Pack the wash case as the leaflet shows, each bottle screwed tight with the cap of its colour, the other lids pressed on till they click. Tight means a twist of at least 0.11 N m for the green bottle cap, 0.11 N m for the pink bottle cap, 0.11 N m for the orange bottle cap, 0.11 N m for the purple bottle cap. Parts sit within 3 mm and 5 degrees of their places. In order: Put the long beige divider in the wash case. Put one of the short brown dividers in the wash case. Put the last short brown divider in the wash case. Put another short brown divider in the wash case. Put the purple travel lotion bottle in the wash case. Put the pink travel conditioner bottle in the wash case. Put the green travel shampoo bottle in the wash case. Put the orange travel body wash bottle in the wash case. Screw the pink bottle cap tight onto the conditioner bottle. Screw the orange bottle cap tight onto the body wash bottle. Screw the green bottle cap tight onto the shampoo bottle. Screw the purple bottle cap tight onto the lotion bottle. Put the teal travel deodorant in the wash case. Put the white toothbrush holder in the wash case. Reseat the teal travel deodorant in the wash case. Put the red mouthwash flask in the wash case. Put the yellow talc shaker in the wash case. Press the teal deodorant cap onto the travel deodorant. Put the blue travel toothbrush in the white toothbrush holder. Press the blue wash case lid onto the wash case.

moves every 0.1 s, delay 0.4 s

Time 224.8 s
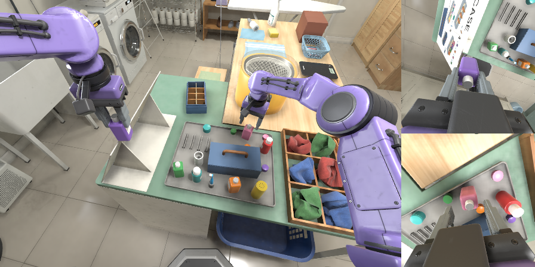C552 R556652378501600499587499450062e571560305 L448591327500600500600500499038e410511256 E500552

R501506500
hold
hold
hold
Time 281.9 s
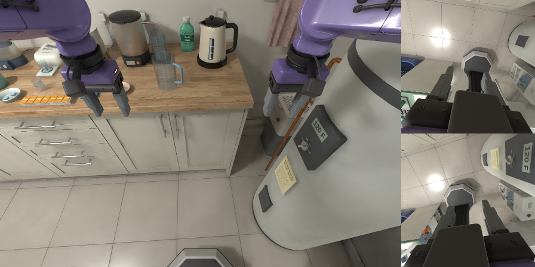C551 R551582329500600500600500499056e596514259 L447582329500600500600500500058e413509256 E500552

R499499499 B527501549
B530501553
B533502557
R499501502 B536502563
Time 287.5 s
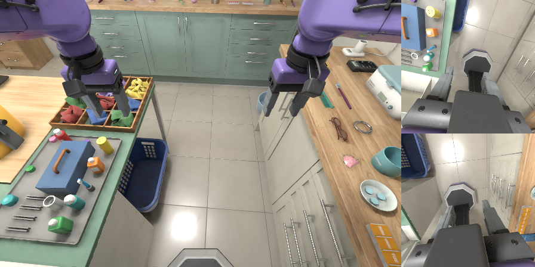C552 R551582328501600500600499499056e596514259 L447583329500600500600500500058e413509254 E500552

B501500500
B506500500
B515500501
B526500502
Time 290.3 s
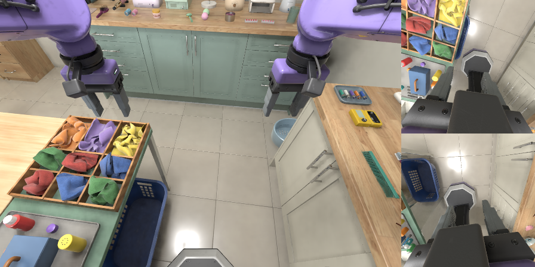C552 R551582329500600500600500499056e596514259 L447583329500600500600500500058e413509256 E500552

L499499498 B500500551
B500500557
R498500501 L498500500 B500500561
B500500566
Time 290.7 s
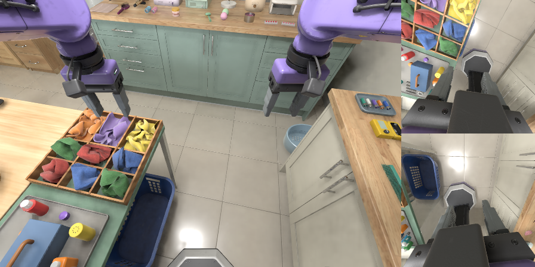C552 R551582328500600500600500499056e597514257 L447583329500600500600500500058e414509255 E500552

B500500571
B500500575
B500500578
B500500581
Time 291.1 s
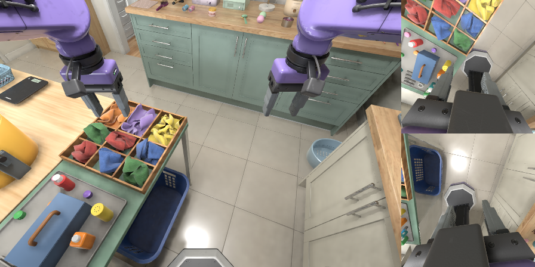C552 R551582329501600500600499499056e597514257 L446583329500600500600500500058e414509256 E500552

L500500499 B500500584
B500500586
B500500586
B500500587
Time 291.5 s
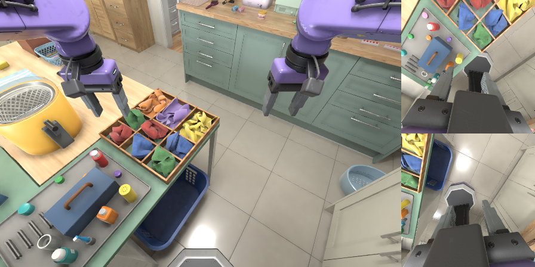C552 R551582329501600500600499499056e597513257 L446583329500600500600500500058e414509257 E500552

B500500587
B500500586
B500500584
B501500582
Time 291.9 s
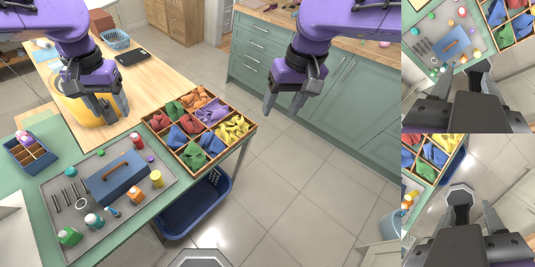C552 R551582329501600500600499499056e597513256 L446583329500600500600500500058e414509257 E500552

B501500579
B500500576
B500500572
B500500568
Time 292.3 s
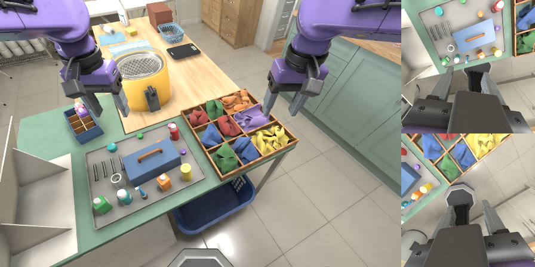C552 R551582329501600500600499499056e597513256 L446583329500600500600500500058e414509257 E500552

B500500563
B500500558
B500500552
R501500500 B500500546
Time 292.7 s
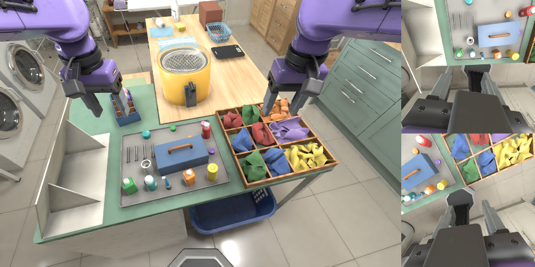C552 R551582329501600500600499499056e597513257 L446583329500600500600500500058e414509256 E500552

L501500500 B500500539
R501500499 B500500532
B500500525
B500500519
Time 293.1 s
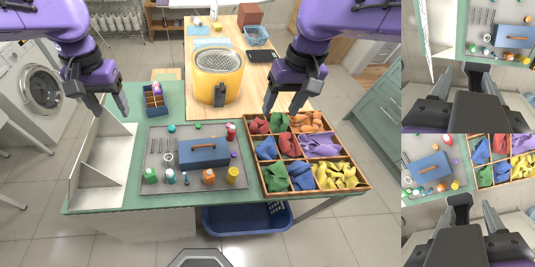C552 R551582329501600500600499499056e597513258 L446583329500600500600500500058e414509255 E500552

R501500500 B500500512
R502500500 L501500501
hold
hold
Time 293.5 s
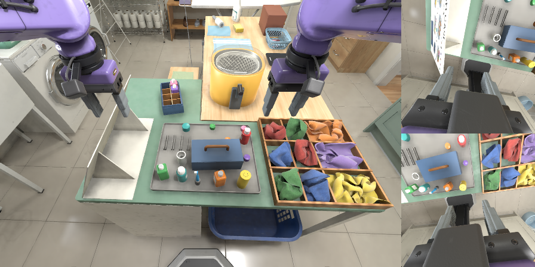C552 R551582329501600500600499499056e596513259 L446583329500600500600500500058e414509255 E500552

L501499500
hold
hold
hold
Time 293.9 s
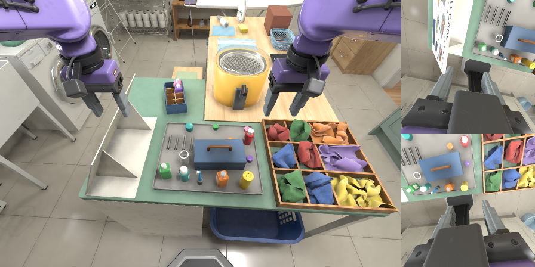C552 R552582329501600500600499499056e596514259 L447583329500600500600500500058e413509254 E500552

hold
L505505500500498500500
L511512499500496500500
L520520498500494500500
L527527498500492500500
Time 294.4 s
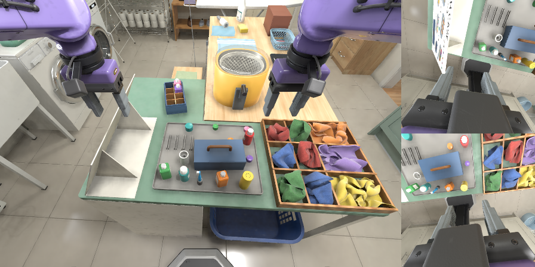C552 R552582329501600500600499499056e596514259 L447583329500600500600500500058e413509254 E500552

L534532498500490500500
L536536498500489500500
L535539499500489500500
L530543500501490500500e524504522
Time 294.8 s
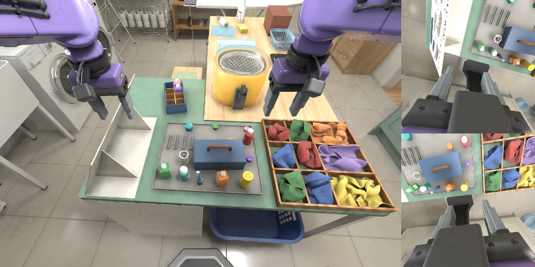C552 R552582329501600500600499499056e596514259 L450586329500600500600500504058e416508256 E500552

L520547500501492499500
L511551501501494499500
L504554502500495499500
L501557502500496500500
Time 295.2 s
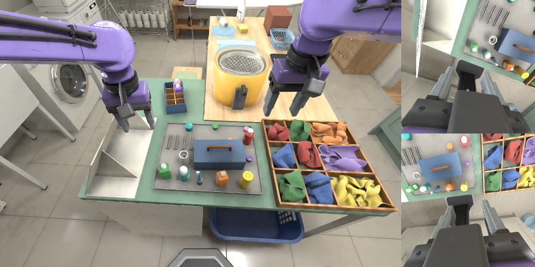C552 R551582329501600500600499499056e596514259 L461598328500600499599501516058e425508262 E500552

L500557501500496500500
L500556499
L500553498
L500548498
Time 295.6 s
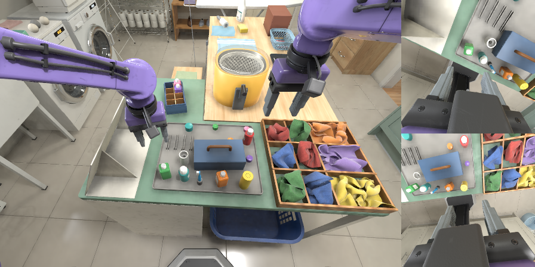C552 R552582329501600500600499499056e596514259 L467615329500600500597500525058e432511270 E500552

L500539499
L499529500e505515516
L499517500
hold
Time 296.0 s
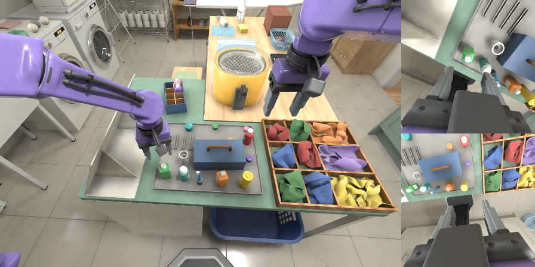C552 R551582329501600500600499499056e596514259 L467634328499600499596501528058e438517280 E500552

hold
hold
L500504500
L500509500
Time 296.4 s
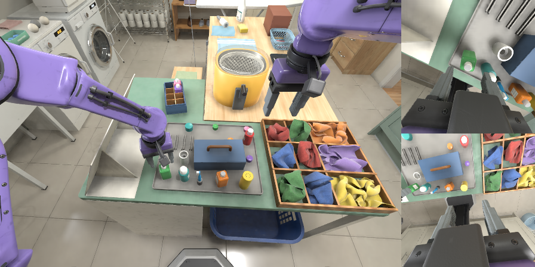C552 R552582329501600500600499499056e596514259 L467646328500600499596500528058e440523287 E500552

L500516500500501500500
L500521500
L500524500
L500525500501501500500
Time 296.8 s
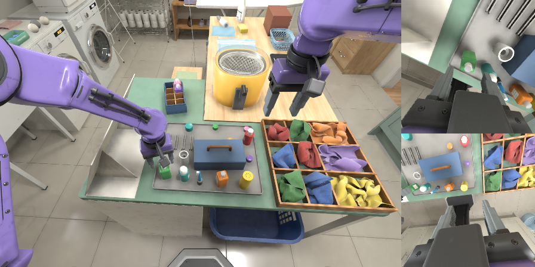C552 R552582329501600500600499499056e596514259 L467646328500600500596500528058e440523287 E500552

L499521500
L500516500
L500509500
hold
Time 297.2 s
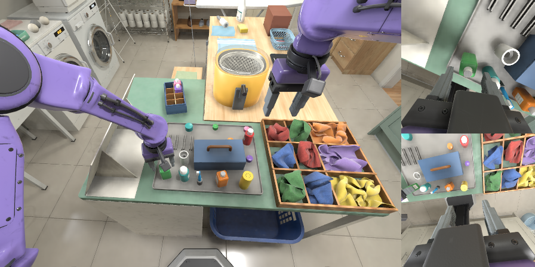C552 R552582329501600500600499499056e596514259 L467653328500600500596500527058e442527290 E500552

hold
hold
L500500500500500500460
L500500500500500500460
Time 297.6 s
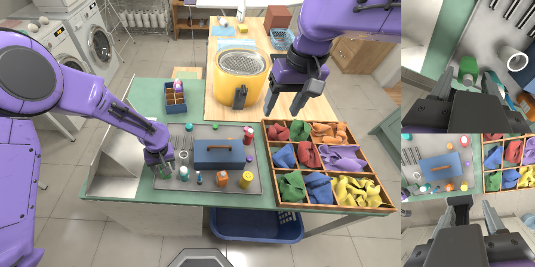C552 R552582329501600500600499499056e596514259 L467659328500600500596500526058e445531293 E500552

L500500500500500500460
L500500500500500500490
L500500500500500500490
L500500500500500500490
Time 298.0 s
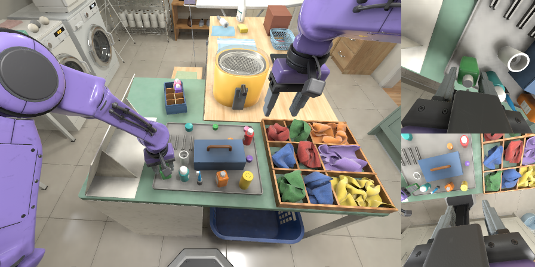C552 R552582329501600500600499499056e596514259 L467659328500600500596500526038e445531293 E500552

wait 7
L499500501
hold
hold
L500500500
hold
hold
L500492500
L500483500
L500470500
L499460498
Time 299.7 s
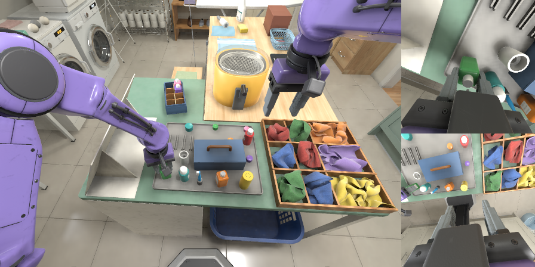C552 R552582329501600500600499499056e596514259 L467659328500600500596500526038e445531293 E500552

L499452499
L499447500e479473473
L499444500
R499501500 L499442500499501500500
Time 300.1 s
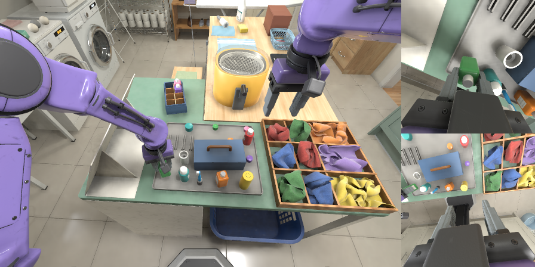C552 R552582329501600500600499499056e596514259 L467653328500600501596500526038e443528291 E500552

R495505498500499500500 L499443500499502500500
R490510496500498500500 L500444501499504500500
R483518493500496500500 L501444501500504500500
R477524491500495500500 L502444501500505500500
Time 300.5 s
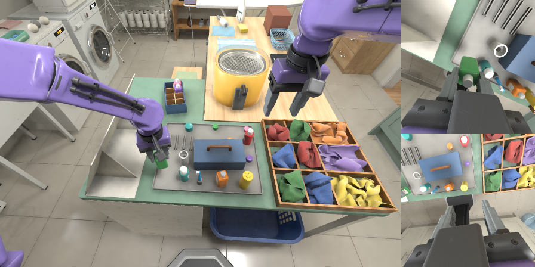C552 R552582329501600500600499499056e596514259 L466635328500600501596500526038e437518282 E500552

R471530489500493500500 L502444501500505500500
R468533487500493500500 L500444502499505500500e487492479
R465534487500492501500 L497446502499505500500e486494481
R465535488500492501500 L491449502499505500500e485495483
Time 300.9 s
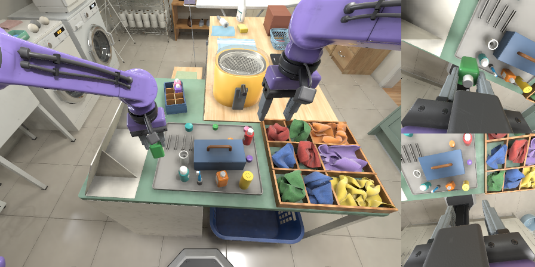C552 R548586327501600500600499502056e595513260 L466616329500600501597500522038e432511272 E500552

R467536490500492501500 L478458501500507500500e480497483
R470539491500493500500e482507524 L465468500500509500500e473500484
R476543494500494500500 L457477501500510500500e470504486
R480546496501495501500 L457483501500509500500e472505488
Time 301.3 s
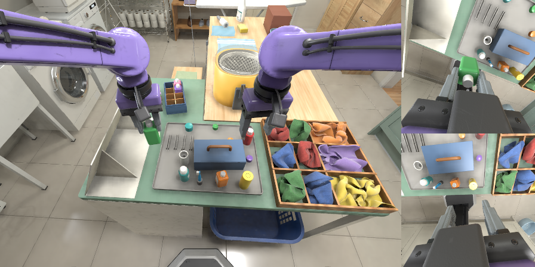C552 R537597323501600499599499511056e591513265 L466597329500600500599500517038e428508264 E500552

R485548498501496501500 L464487502500507500500e478505491
R489550499501496501500 L474490501500505501500e484504493
R492551500 L485494500e491503497
R495551501 L493497500499502501500e497501499
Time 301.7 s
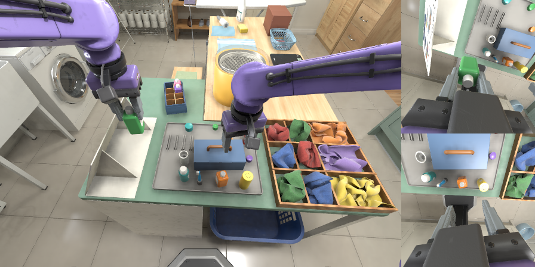C552 R527611321501600499598499519056e584515273 L455586330501600501600499506038e419508258 E500552

R497549501
R499544501500500500500
R500536500
R501526500
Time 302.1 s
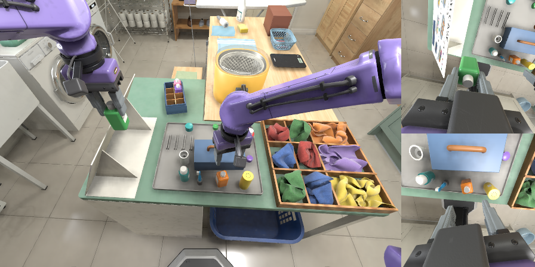C552 R523628320501600500597499523056e578520282 L446583330500600501600500501038e413509255 E500552

R502514500
R501506500
hold
hold
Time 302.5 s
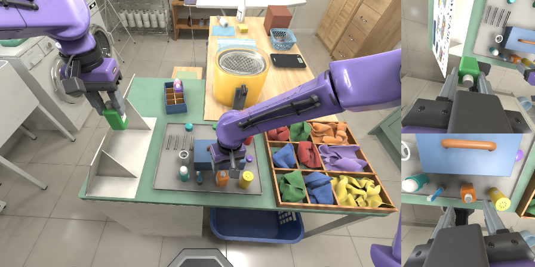C552 R522643320501600499597499523056e571527289 L446583330500600500600500500038e413509255 E500552

hold
R500504500
R500509500
R500517500
R500522499500499500500
